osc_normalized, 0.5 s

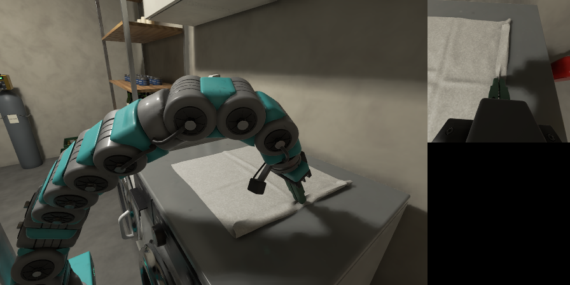R 624 -335 866, 55 -5 -83, -9 -100 0, 2. Camera 233 -537 1155, 53 77 -37, 83 -56 2

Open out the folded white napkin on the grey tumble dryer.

[-0.007, -0.056, 0.129, -0.016, -0.080, 0.000, 1.00]
